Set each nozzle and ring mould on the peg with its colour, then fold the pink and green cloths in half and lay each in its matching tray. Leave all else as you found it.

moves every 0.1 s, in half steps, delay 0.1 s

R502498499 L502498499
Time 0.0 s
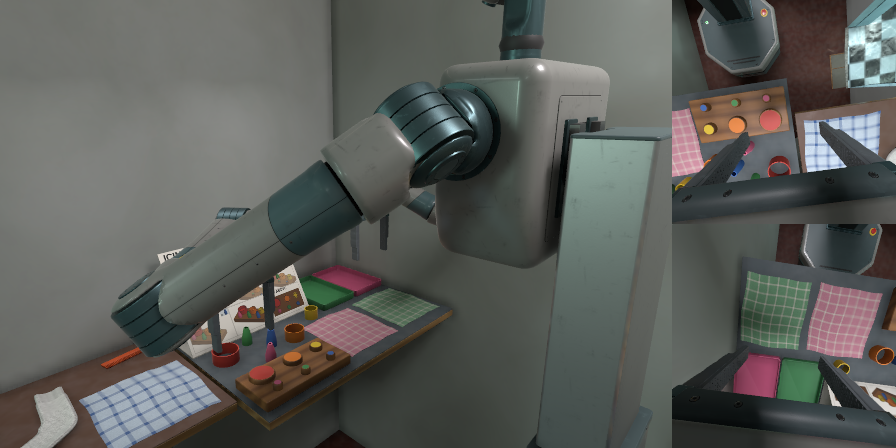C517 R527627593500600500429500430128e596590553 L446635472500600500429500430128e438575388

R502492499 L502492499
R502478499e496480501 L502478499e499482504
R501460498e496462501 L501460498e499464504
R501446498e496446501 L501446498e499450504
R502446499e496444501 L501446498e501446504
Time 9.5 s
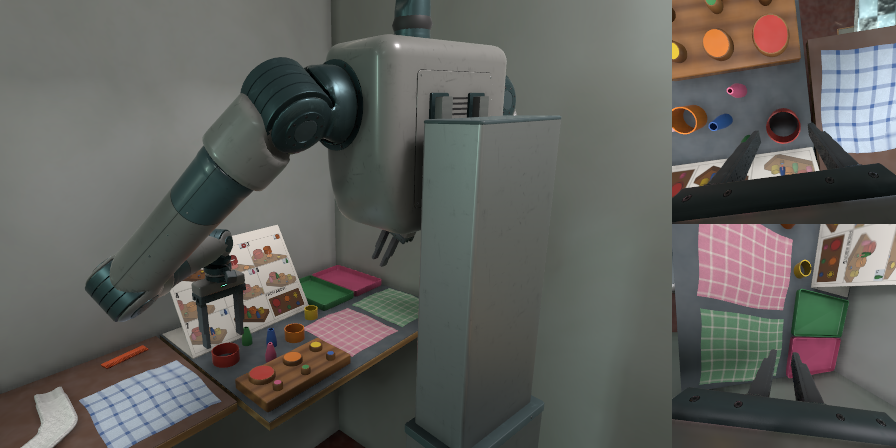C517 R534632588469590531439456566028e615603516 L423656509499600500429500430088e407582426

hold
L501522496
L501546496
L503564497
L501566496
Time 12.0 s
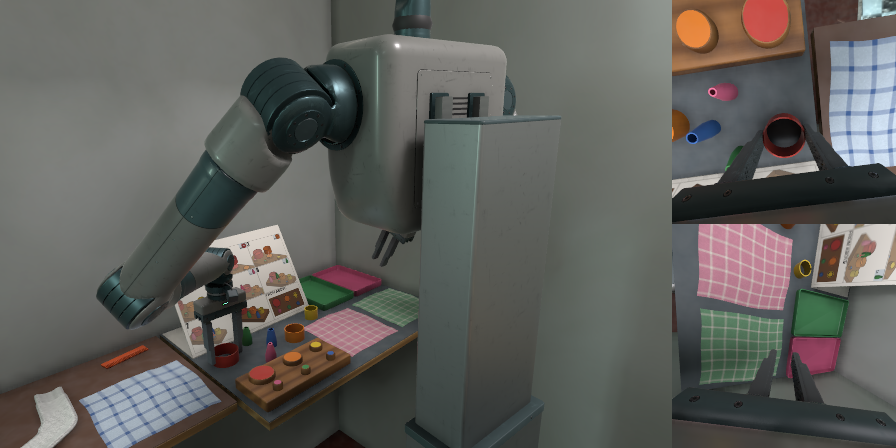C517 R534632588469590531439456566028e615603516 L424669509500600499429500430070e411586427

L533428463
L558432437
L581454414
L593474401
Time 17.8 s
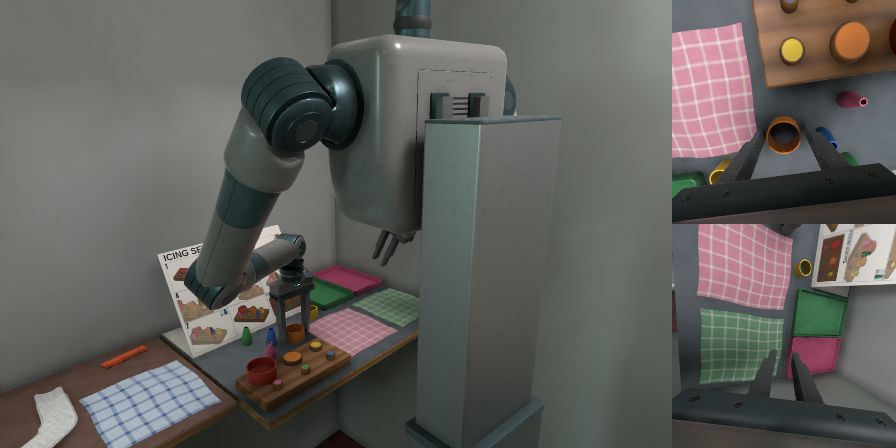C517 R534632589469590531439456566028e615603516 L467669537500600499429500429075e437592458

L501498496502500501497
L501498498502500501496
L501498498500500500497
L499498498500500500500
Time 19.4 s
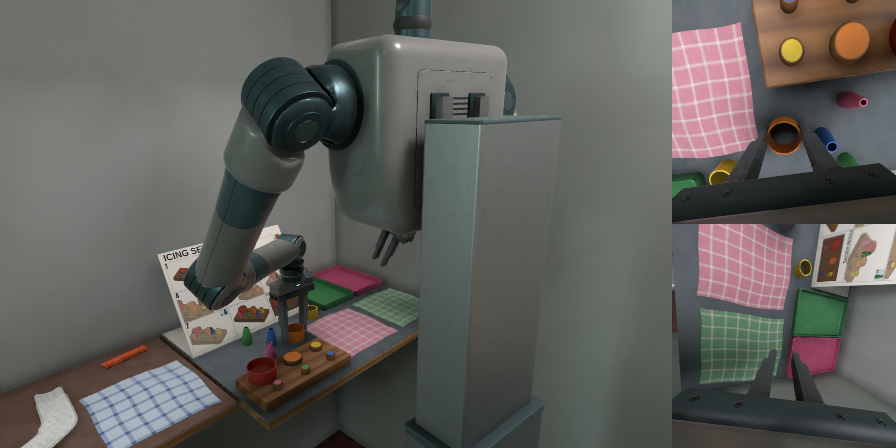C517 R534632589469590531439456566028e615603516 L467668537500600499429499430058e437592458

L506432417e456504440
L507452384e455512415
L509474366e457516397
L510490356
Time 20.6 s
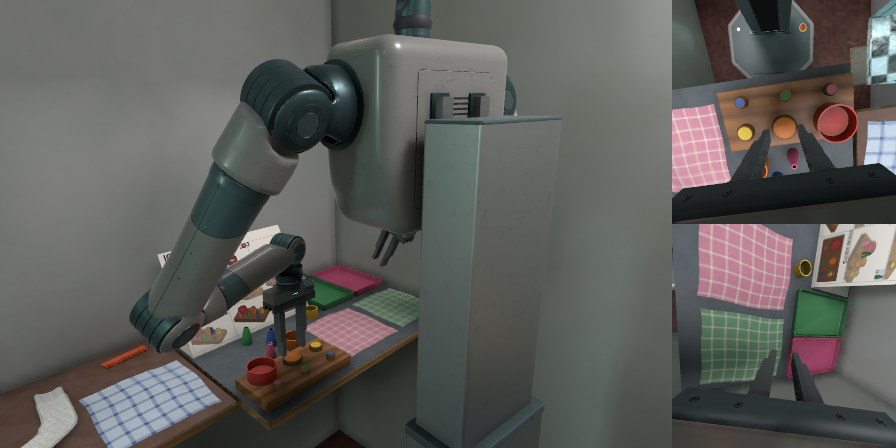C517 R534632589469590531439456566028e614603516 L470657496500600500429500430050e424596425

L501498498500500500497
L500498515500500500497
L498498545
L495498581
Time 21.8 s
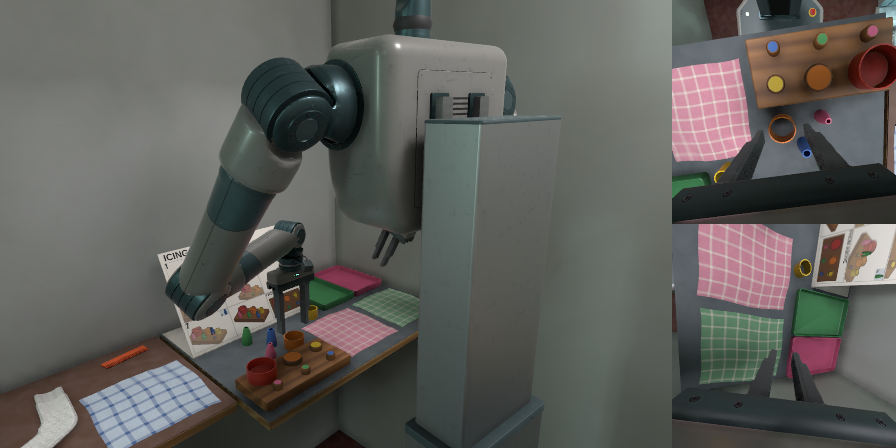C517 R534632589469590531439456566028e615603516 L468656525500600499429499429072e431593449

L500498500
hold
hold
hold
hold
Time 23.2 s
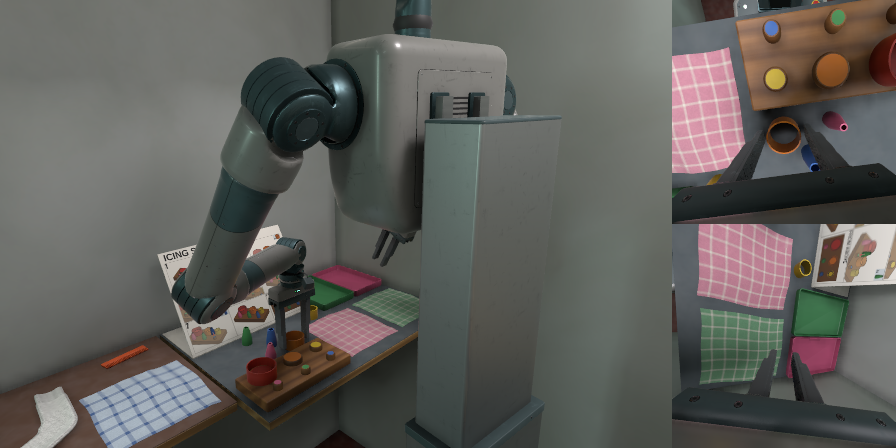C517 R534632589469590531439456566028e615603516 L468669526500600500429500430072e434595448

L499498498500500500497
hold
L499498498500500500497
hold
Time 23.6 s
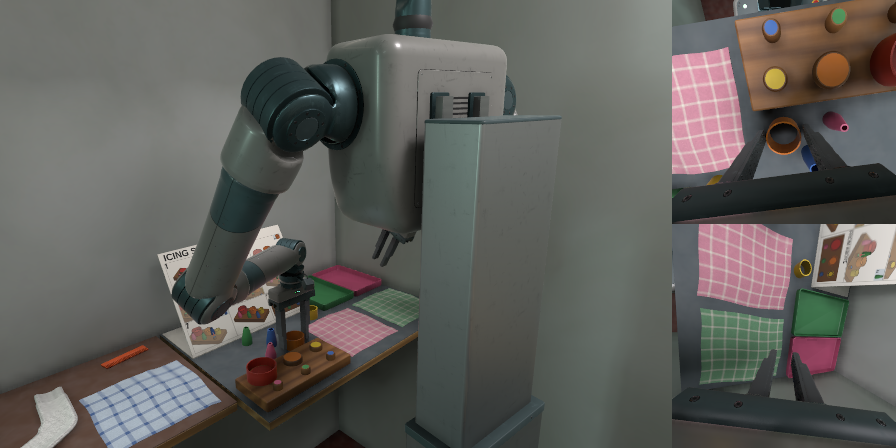C517 R534632589469590531439456566028e615603516 L468669526500600500429500430066e434595449

L501498498500500500497
hold
L501498498501500498497
hold
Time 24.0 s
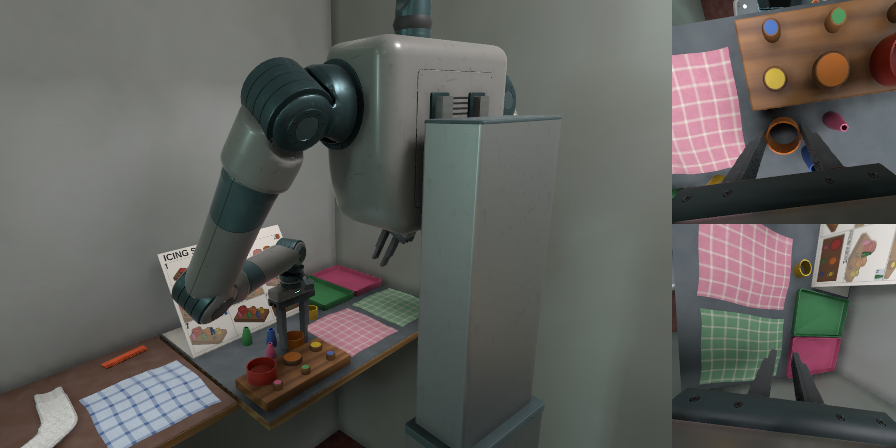C517 R534632589469590531439456566028e615603516 L468669526500600500429500430063e434595449

L499498498502500501497
hold
L501500498500500500497
hold
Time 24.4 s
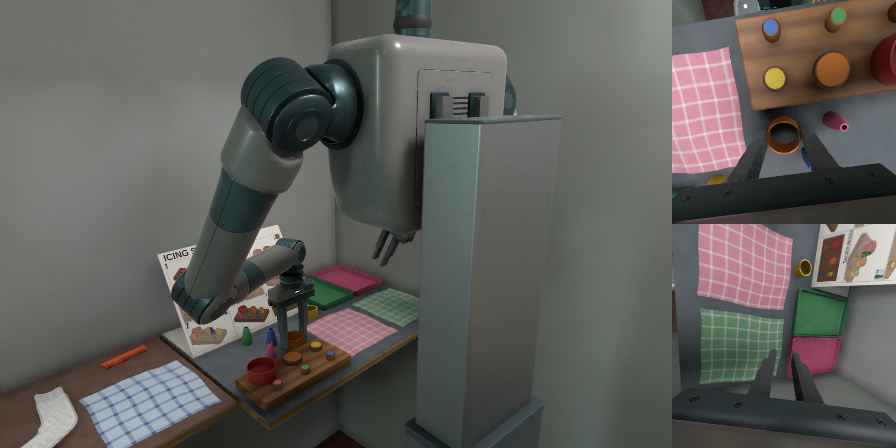C517 R534632589469590531439456566028e615603516 L468669526500600500429500430058e434595448

L501494498
L501468496
L500438492
L500426461
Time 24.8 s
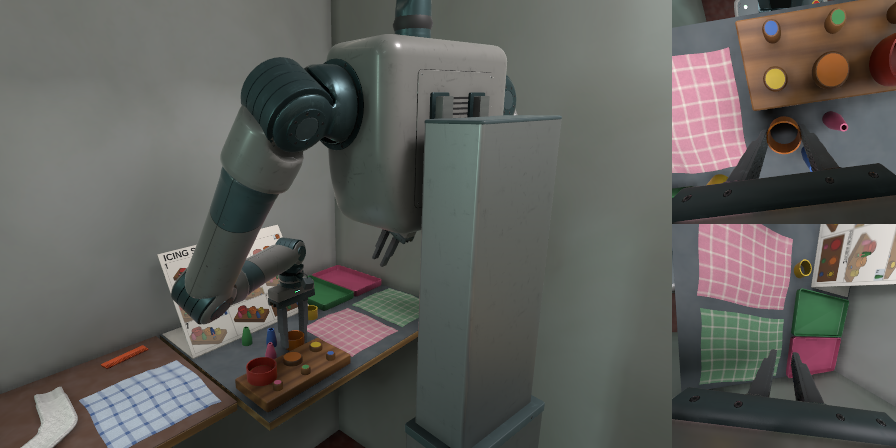C517 R534632589469590531439456566028e615603516 L468667526500600500429500429057e433595448

L504434422
L507456384e460506417
L508476363
L508490363
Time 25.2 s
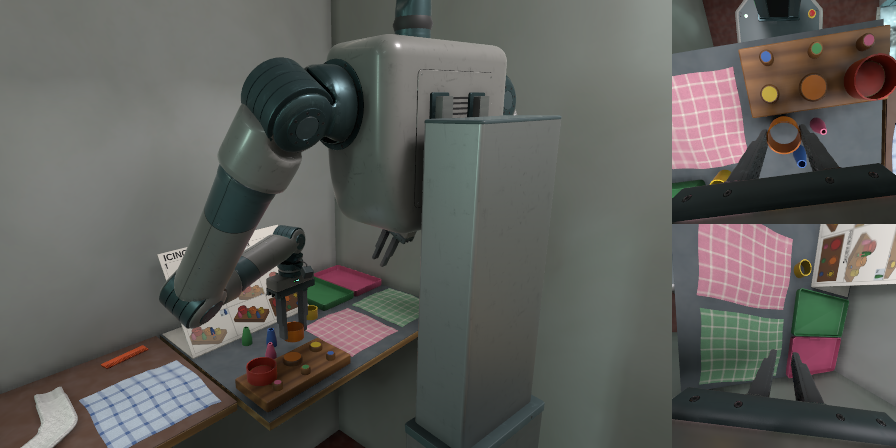C517 R534632589469590531439456566028e615603516 L469657515500600501429500430057e427595437

L508498380
L506500415
L503500449
L502498476
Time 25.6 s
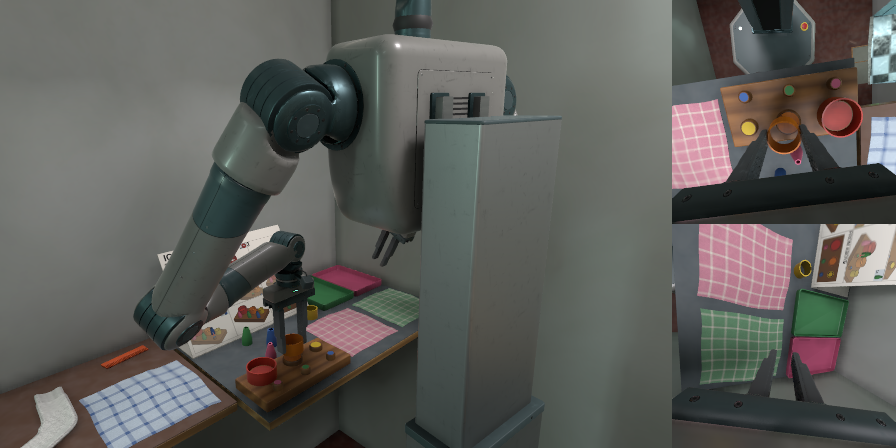C517 R534632588469590531439456566028e615603516 L470656497500600501429501430057e424596425

L501500488
hold
hold
hold
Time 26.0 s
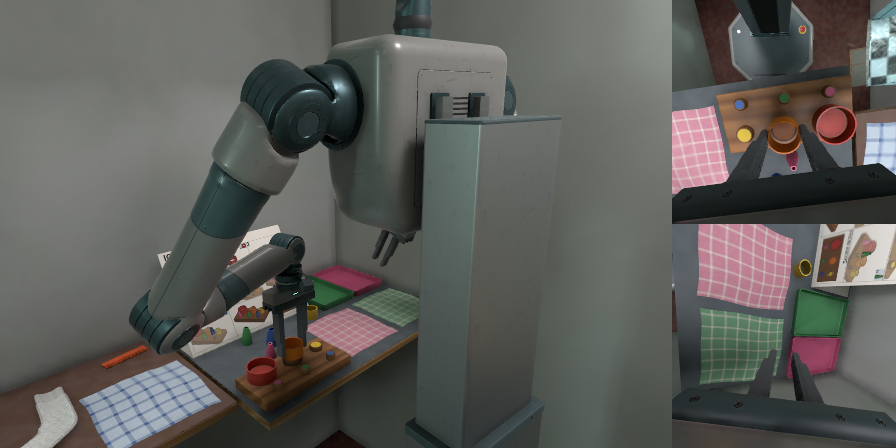C517 R534632589469590531439456566028e614603516 L470656495500600500429500430057e424596424

L501506498
L500514500
L500522500
L500524500
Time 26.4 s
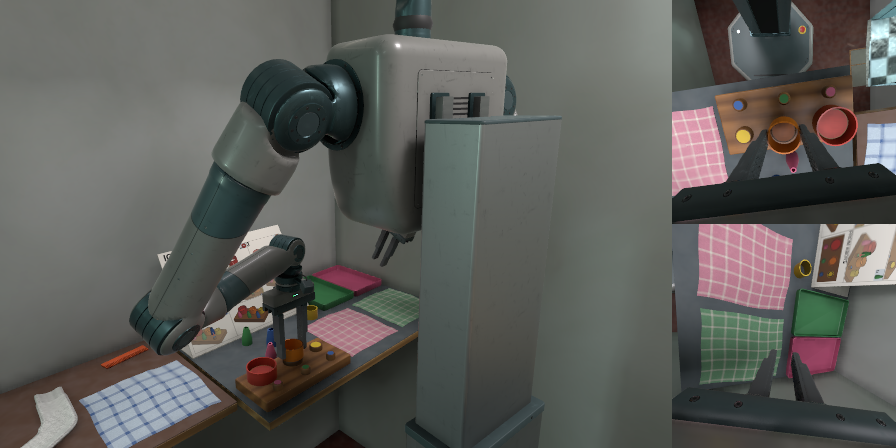C517 R534632589469590531439456566028e614603516 L470658495500600500429500430057e425597424

L499520498
L499514498
hold
hold
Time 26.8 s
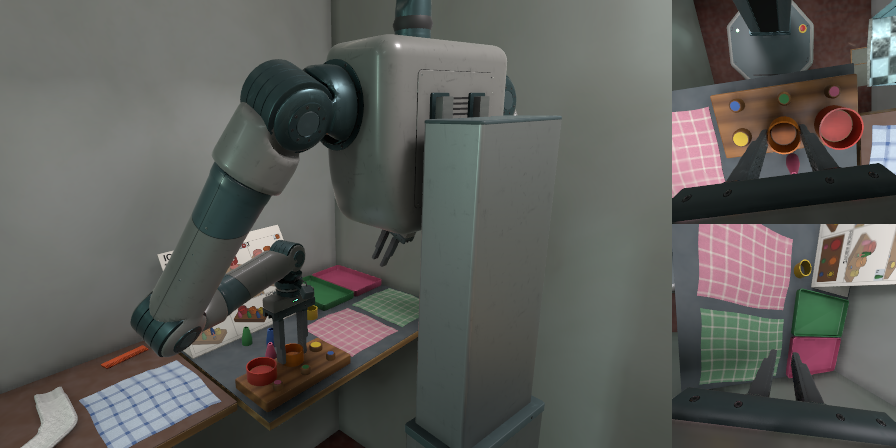C517 R534632589469590531439456566028e614603516 L470661495500600500429500430057e425597423

hold
L501500498500500500515
hold
hold
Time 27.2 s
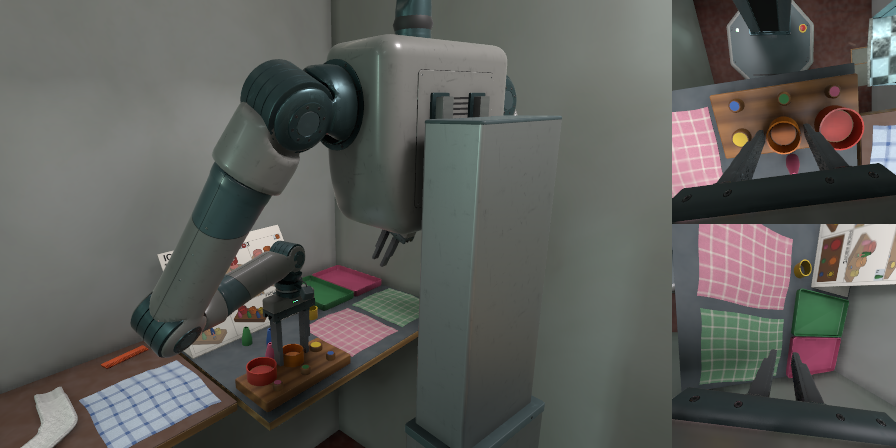C517 R534632589469590531439456566028e614603516 L470661495500600500429500430072e425597423

hold
L501494498
L501470498
L499444502
L501428525e490488543
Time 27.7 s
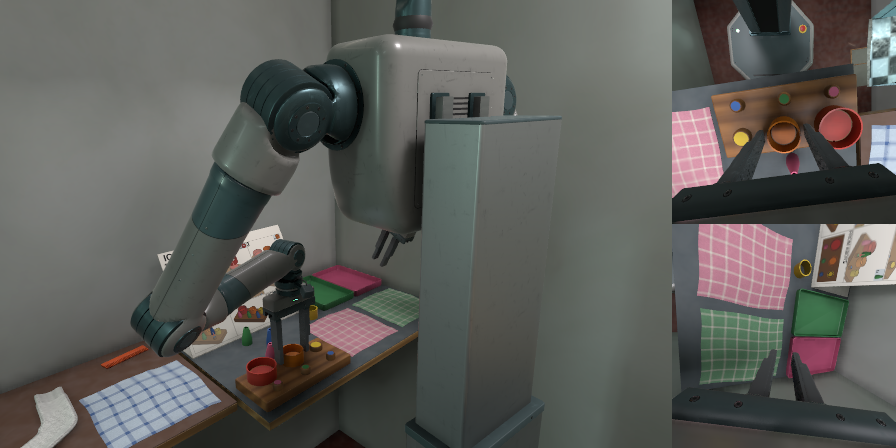C517 R534632589469590531439456566028e614603516 L470659495500600500429500430072e425597423

L506430555e498486570
L511450590e513488597
L513472613499500502497e526488611
L514486626
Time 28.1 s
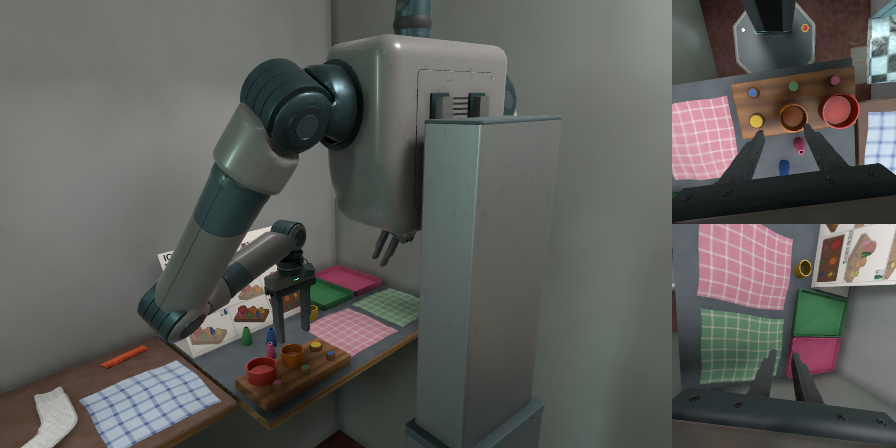C517 R534632589469590531439456566028e614603516 L471649507500600500429500430069e426595436

L514494632502500501497
L514496632
L513496634502500501497
L515496635
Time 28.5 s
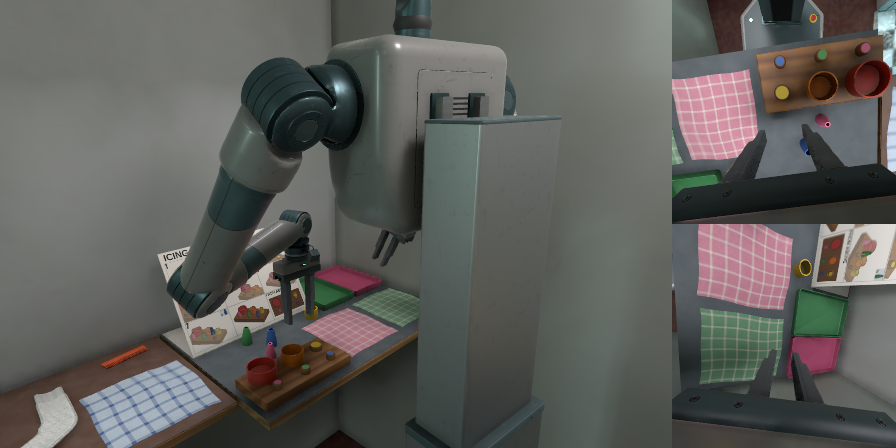C517 R534632589469590531439456566028e614603516 L473649526500600499429500429063e431593450

L515496635502500501497
L515498635
L513498634502500501497
L513500634
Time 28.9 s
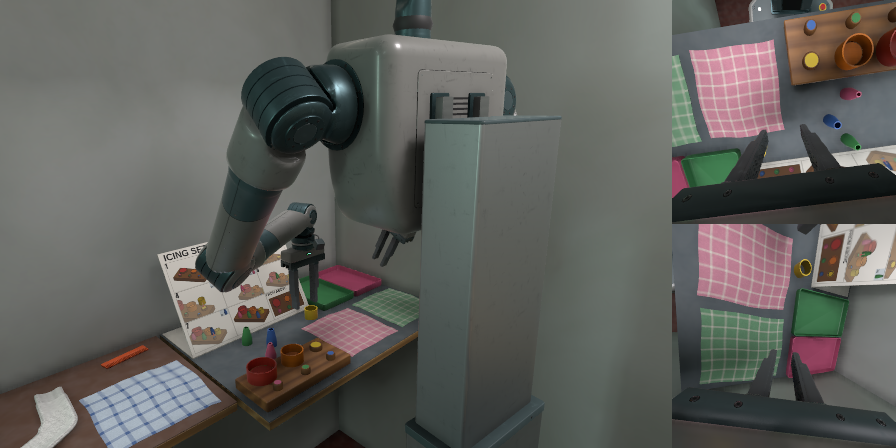C517 R534632589469590531439456566028e615603516 L475649548500600499429499429057e440587469

L512508625
L510526594
L506542555
L502540523
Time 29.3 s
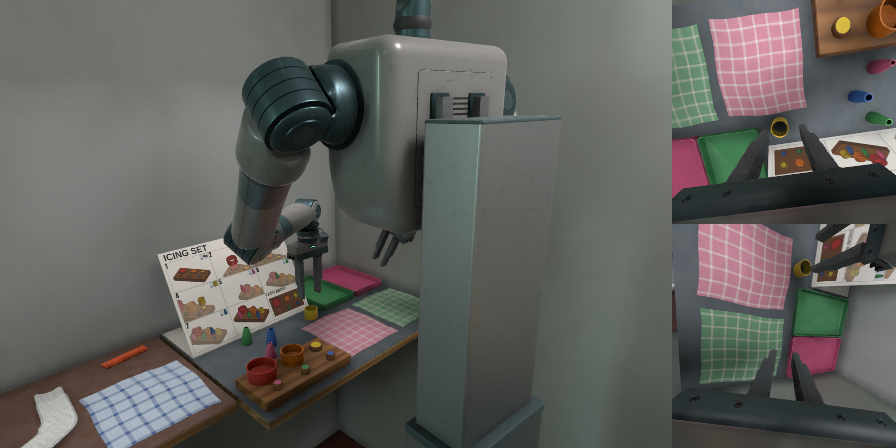C517 R534632589469590531439456566028e614603516 L478652568500600498429499429057e453578487

L498528506
hold
L499506498
hold
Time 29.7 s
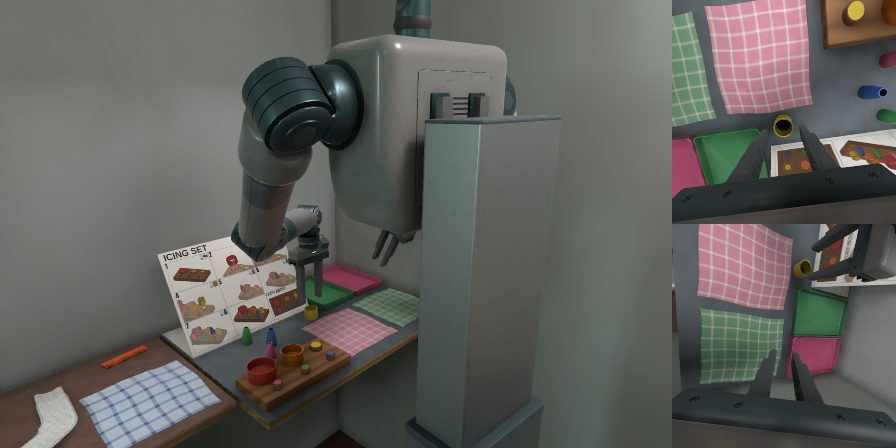C517 R534632588469590531439456566028e614603516 L478656569500600500429499430057e455578488

hold
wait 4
L499498496
hold
hold
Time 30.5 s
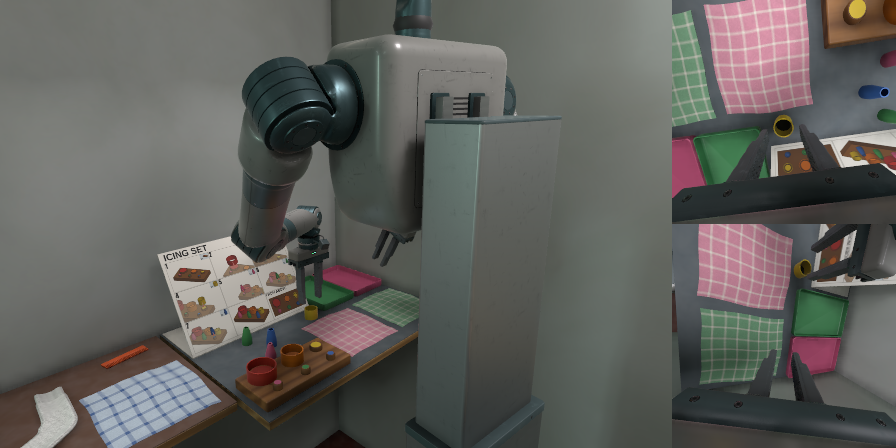C517 R534632589469590531439456566028e614603516 L478656569500600500429500430057e455578487

hold
L499520496e503498503
L499544496e514500504
L499562496e523502506
L499566498e533500509
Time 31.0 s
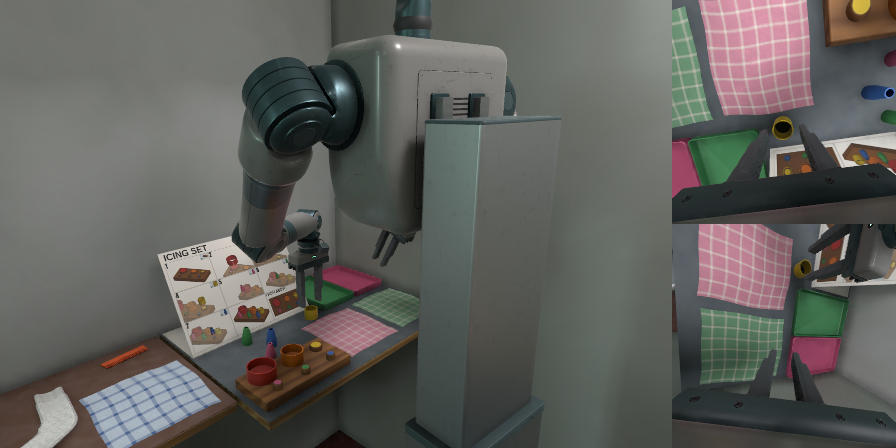C517 R534632589469590531439456566028e615603516 L477660569500600500429499429057e455578488

L499550498
L501530498
hold
hold
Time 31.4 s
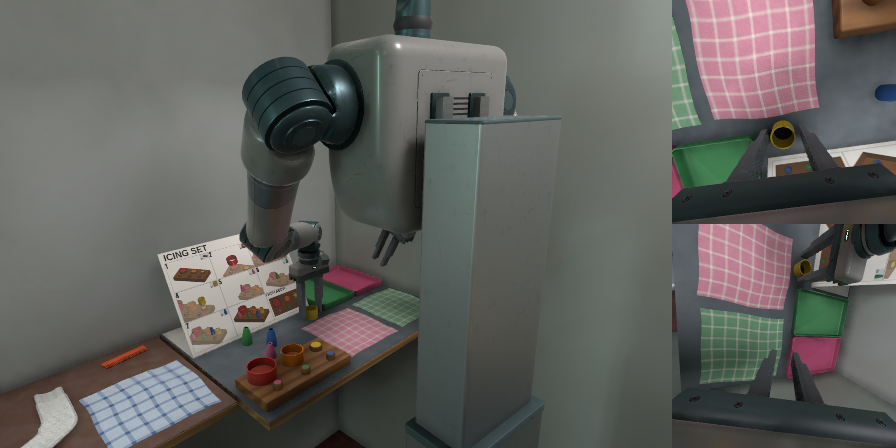C517 R534632589469590531439456566028e615603516 L478669569500600499429499430057e460578489

L499500498
L499498498502500499497
L499498496502500499496
L499498496500500500497
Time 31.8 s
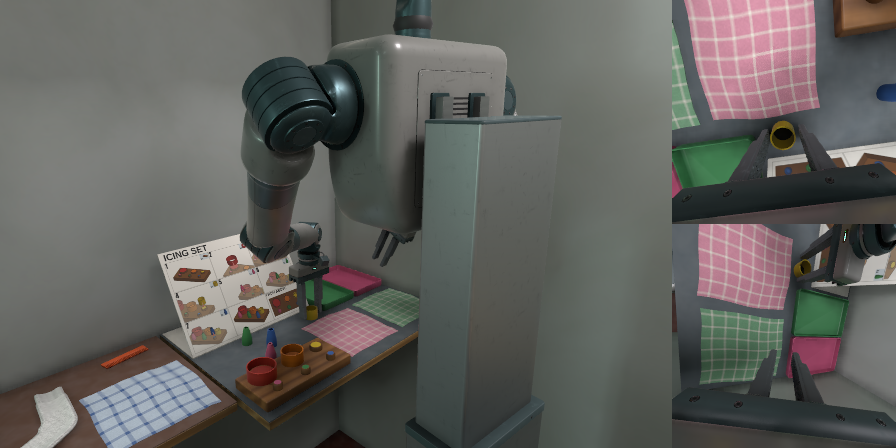C517 R534632589469590531439456566028e614603516 L477669569500600500429500430053e460579488

L499498496500500500500
L501496498500500500497
hold
L501498498500500500497
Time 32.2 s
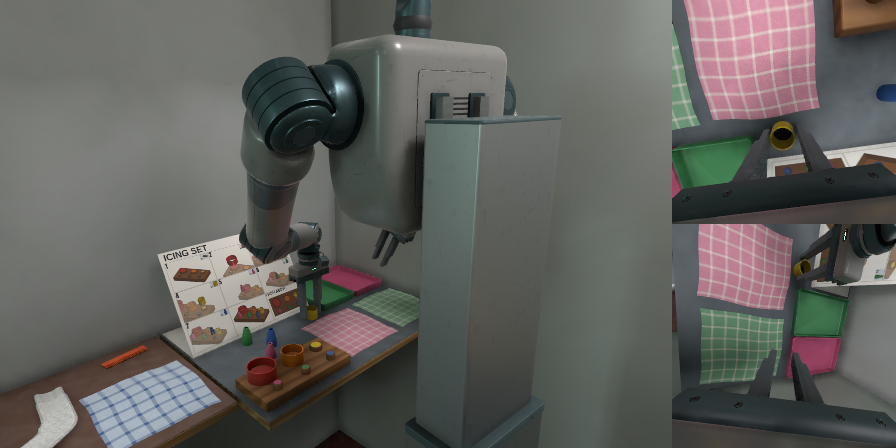C517 R534632589469590531439456566028e614603516 L477669569500600500429500430048e460579488

hold
L499498498500500500497
hold
L499496498500500500497
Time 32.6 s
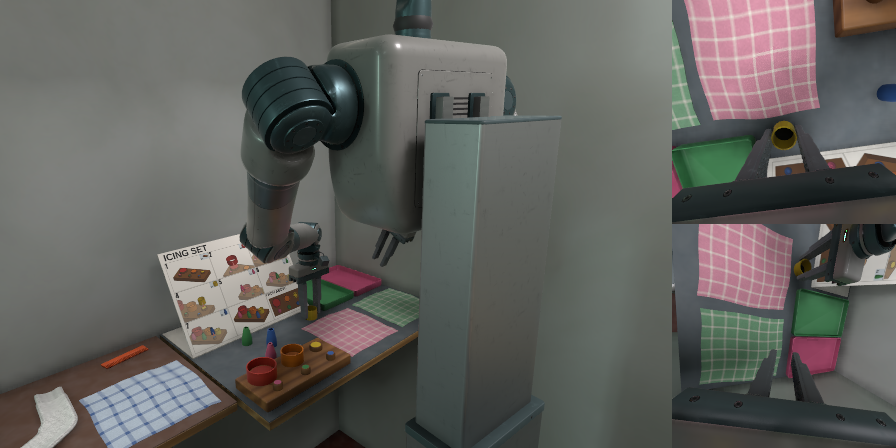C517 R534632589469590531439456566028e614603516 L477669569500600500429500430042e460579488

hold
L501494496
L500472492500500500496
L500448484502500501508
L504430455
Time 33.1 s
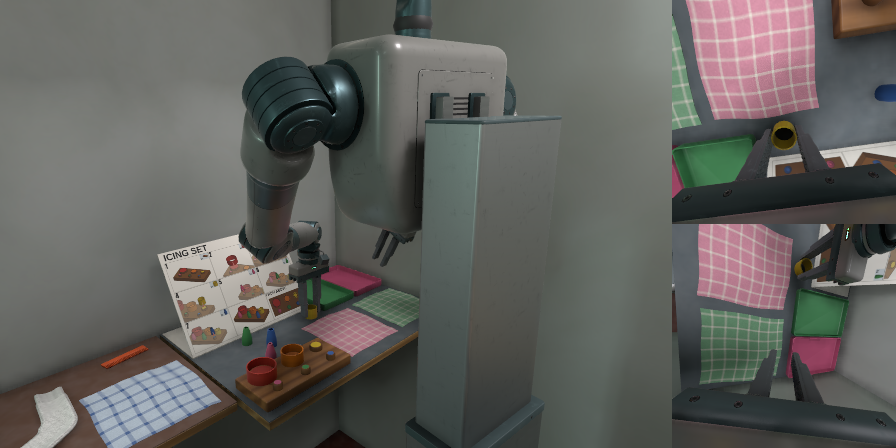C517 R534632589469590531439456566028e614603516 L477666568500600500429500430042e457579487

L508430424500500500500
L512448393
L513470375e441548412
L516488365e447548405
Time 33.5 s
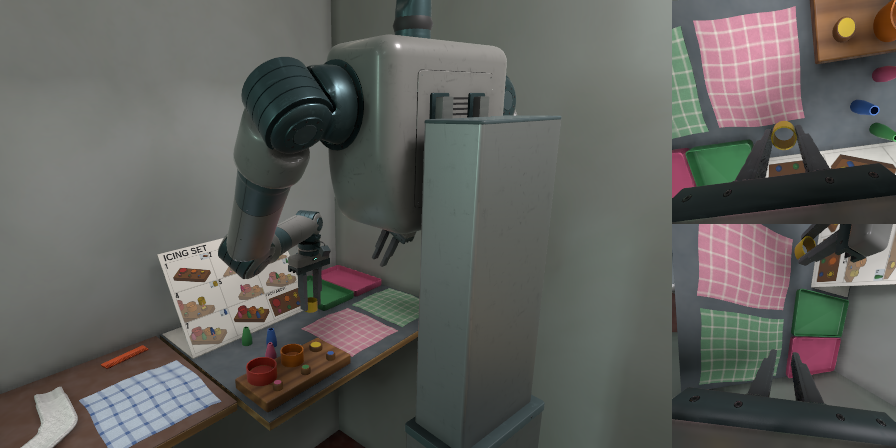C517 R534632589469590531439456566028e614603516 L479657557499600501429501429042e450584479

L515496361
L517500362
L517500360
L517500360
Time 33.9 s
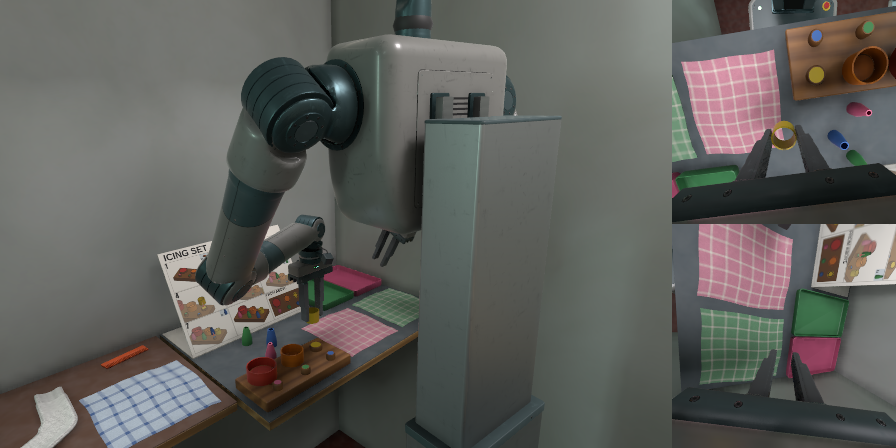C517 R534632589469590531439456566028e615603516 L481656534500600501429500430042e440594459

L516500363
L512500379
L511500399e479516430
L508500432
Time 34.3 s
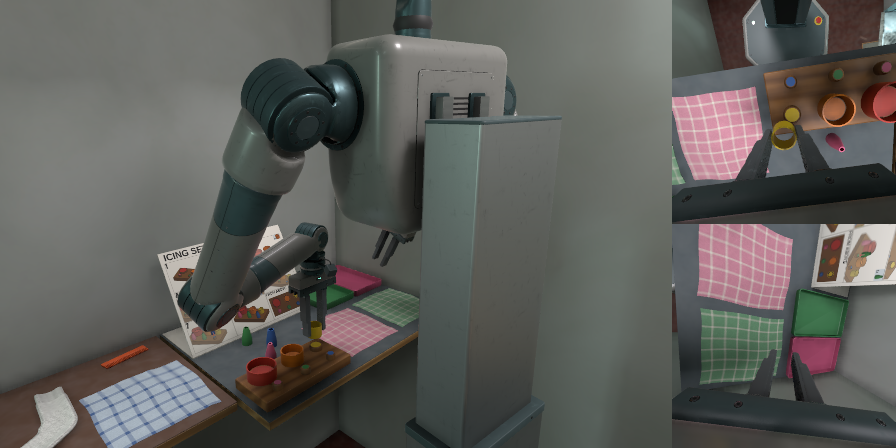C517 R534632589469590531439456566028e615603516 L483656516500600501429500429042e437598446

L505500458
hold
hold
hold
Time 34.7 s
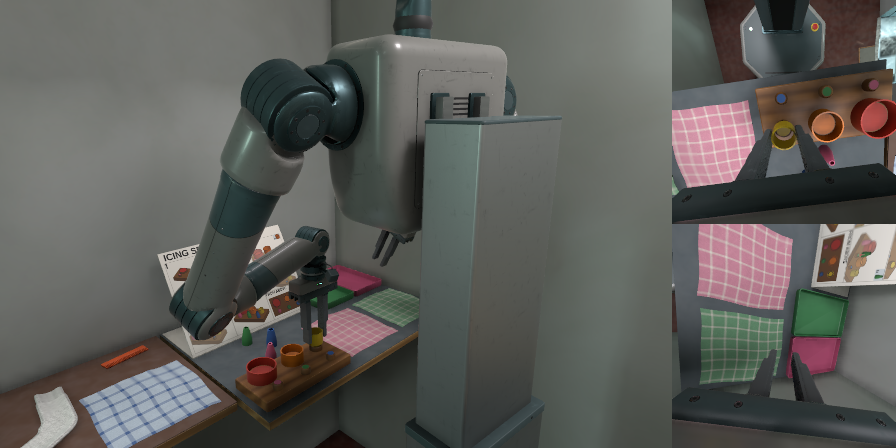C517 R534632589469590531439456566028e614603516 L484656509500600500429500429042e435599440

hold
L501506496
L501514498
L501522498
L501524498
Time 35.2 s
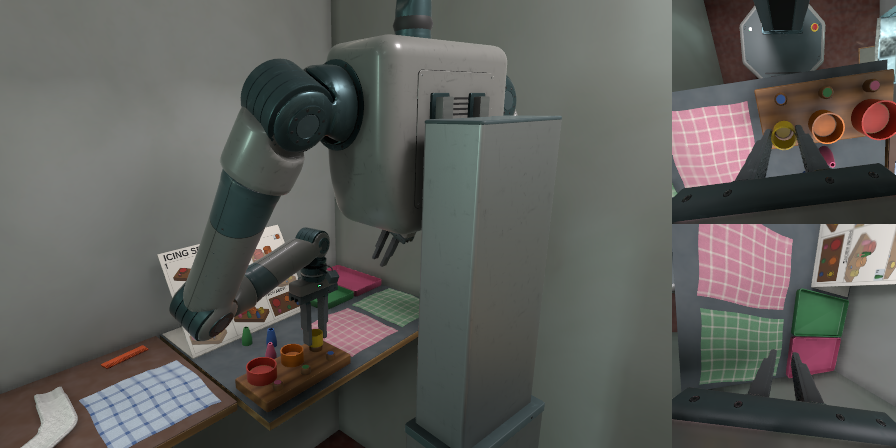C517 R534632589469590531439456566028e614603516 L484658509500600500429500429042e436599440

L501520498
L499514496
L499508496
hold
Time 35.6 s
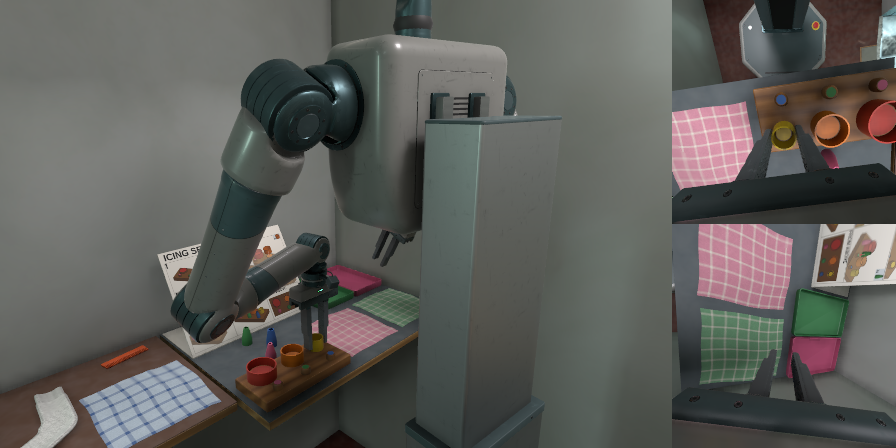C517 R534632589469590531439456566028e614603516 L484661509500600500429500430042e436600439

hold
hold
L499500496500500500514
hold
hold
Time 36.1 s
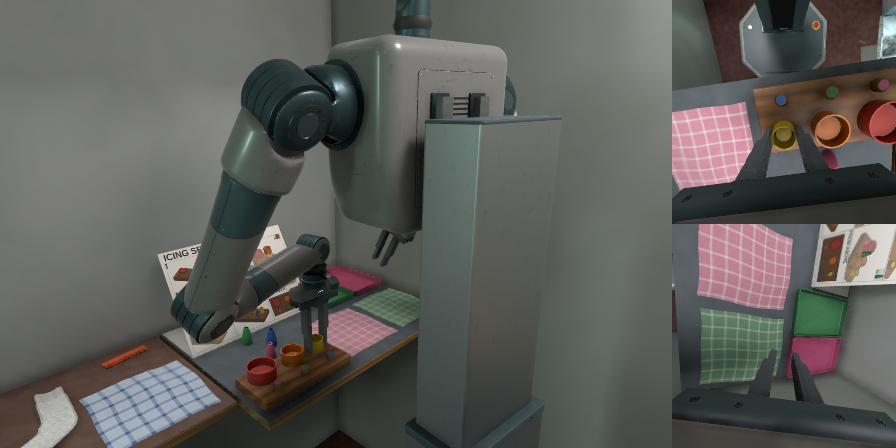C517 R534632589469590531439456566028e614603516 L484661509500600500429500430044e436600439

hold
L500492500
L500470500
L494444498
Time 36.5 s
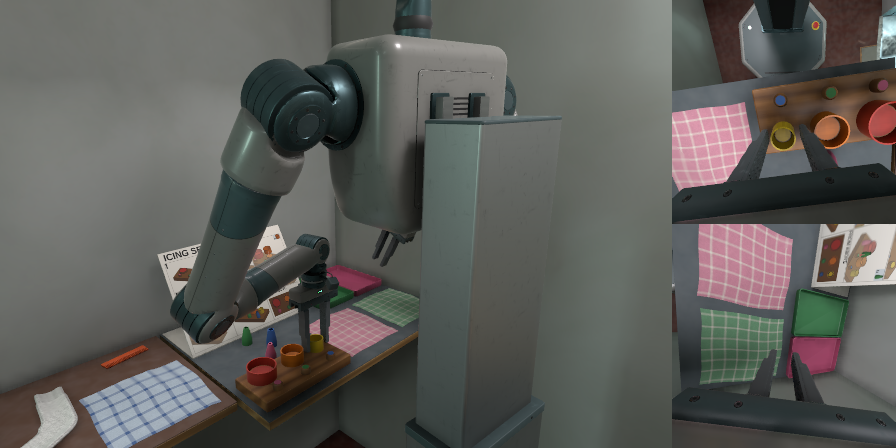C517 R534632589469590531439456566028e614603516 L484660509500600500429500430056e436600439

L472428497
L441430495
L406450493e431464486
L384472493498500499497
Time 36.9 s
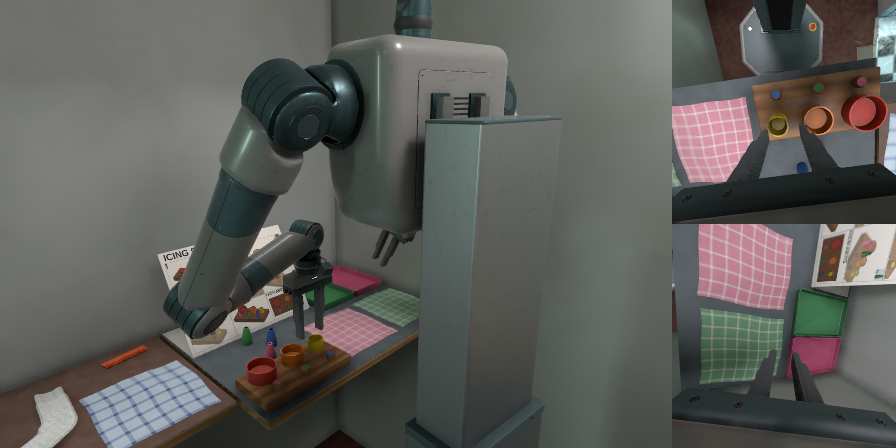C517 R534632589469590531439456566028e614603516 L479651509500600501429500430056e433598439

L372492492500500500496
L374506493500500500500
L402526494500500500497
L439542496
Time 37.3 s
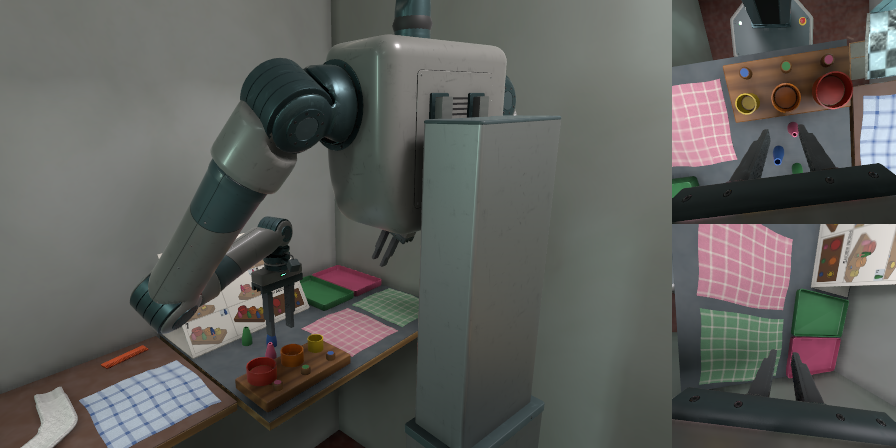C517 R534632589469590531439456566028e615603516 L457650508500600500429500429049e419591433

L472540497500500500497
L490528497
hold
L501506498
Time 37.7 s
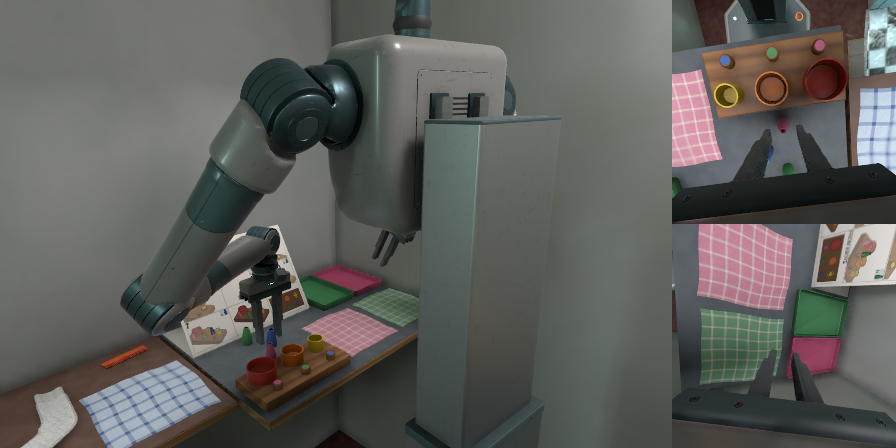C517 R534632589469590531439456566028e615603516 L454656508500600500429500429046e418591431

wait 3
L501498498
hold
hold
L502498499
hold
hold
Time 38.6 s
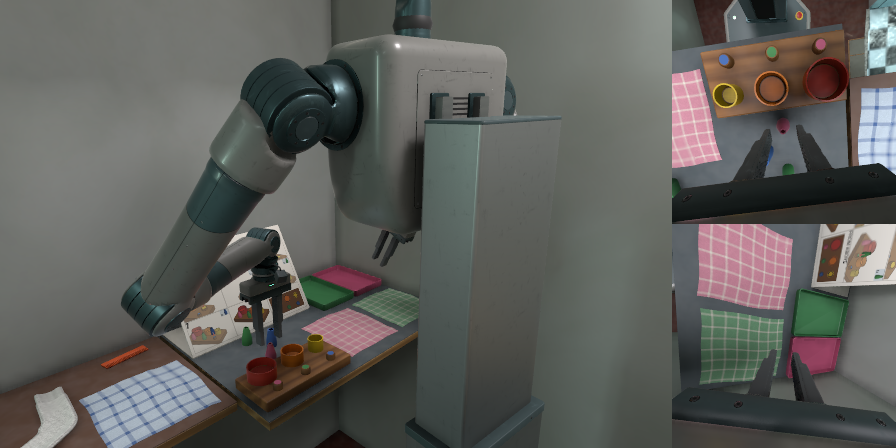C517 R534632589469590531439456566028e615603516 L454656508500600500429500429046e419591430

L501524498
L501550498
L501570498
L501572498
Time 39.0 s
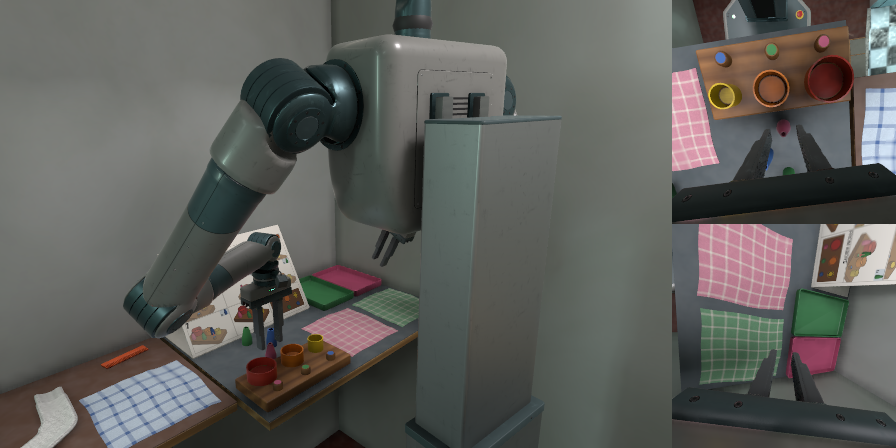C517 R534632589469590531439456566028e615603516 L454661508500600500429500429046e420592430

L498554499
L499534498
hold
L501506498
